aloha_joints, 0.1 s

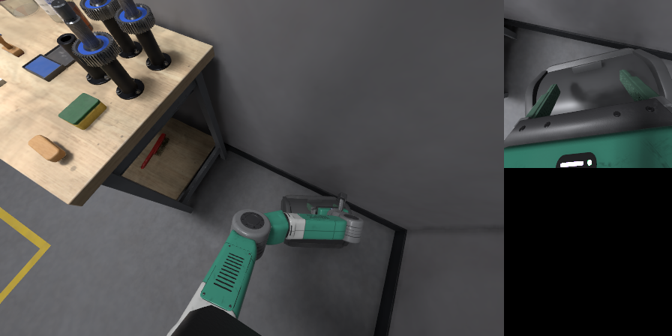R joints -16 43 93 73 -18 -77 84, 502 -205 524, 40 20 -90, 43 -90 -1, 110. Torso joints 22. Base. Camera 249 26 1310, 32 17 -93, 46 -89 0
[-0.283, 0.758, 1.619, 1.267, -0.318, -1.344, 1.473, 1.00, 0.022, 0.000, 0.000, 0.000]

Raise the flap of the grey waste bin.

[-0.274, 0.765, 1.608, 1.227, -0.327, -1.313, 1.491, 1.00, 0.022, 0.000, 0.000, 0.000]
